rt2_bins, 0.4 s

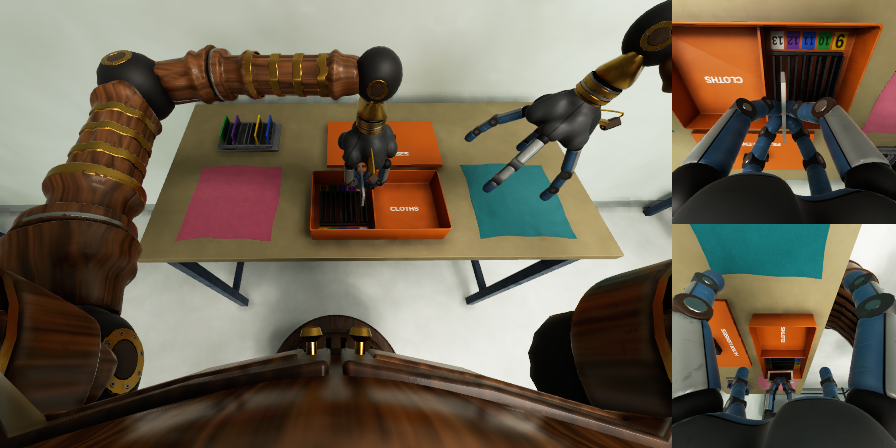R 520 -418 1060, 0 22 -97, -71 68 16, 195, tips 0 -110 179, 109 0 179, 0 109 179, -109 0 179. L 530 -73 989, 2 0 -100, -72 70 -1, 10, tips 0 15 179, 15 -1 178, 1 -15 179, -14 1 178. Base. Head 0 61. Camera 101 -4 1524, 48 0 -88, 0 -100 0

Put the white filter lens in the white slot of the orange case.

0 128 128 128 128 128 128 0 128 128 128 128 128 128 128 128 128 128 128 128 120 118 111 128 128 128 255 128 128 128 128 128 128 128 128 128 128 128 128 128 128 128 128 128
